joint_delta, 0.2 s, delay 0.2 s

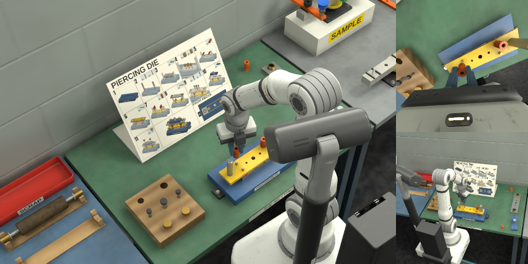R joints -3 2 136 0 42 21, 387 14 141, 0 0 -100, -30 -95 0, 19. Torso joints 466. Base. Camera -519 674 1556, 56 -33 -76, -55 -83 -5

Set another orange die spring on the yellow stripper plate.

R502521513500463496493 B500500500
